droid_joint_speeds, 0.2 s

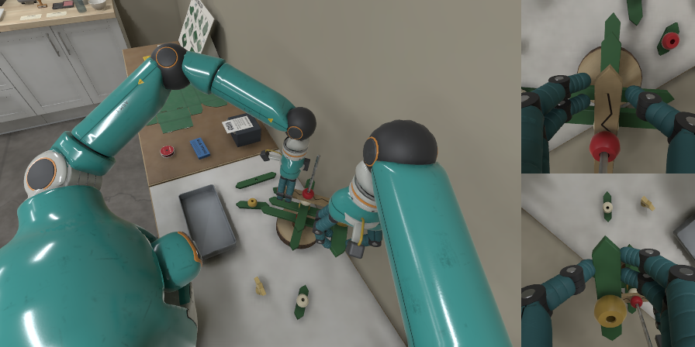R joints 118 63 -77 94 120 -102 -70, 420 -161 1202, -2 2 -100, -64 76 3, 20, tips 0 -20 145, 12 18 146, -12 18 147. L joints 120 42 -107 83 -56 72 95, 488 65 1039, -3 -2 -100, 76 64 -4, 33, tips 0 25 146, 12 -24 146, -12 -25 146. Torso joints 487. Base. Camera 181 -255 1646, 35 52 -78, 85 -53 2

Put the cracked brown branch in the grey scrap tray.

[0.00, 0.00, 0.00, -0.01, 0.00, 0.00, -0.01, 0.96, 0.000, 0.000, 0.000, 0.000, 0.000, 0.000, 0.000, 0.000, 0.000, -0.02, -0.06, 0.01, -0.08, 0.01, 0.01, -0.02, 0.80, 0.000, -0.020, 0.000, 0.000, 0.014, 0.000, 0.000, 0.015, 0.000, 0.000, 0.000, 0.000, 0.00]
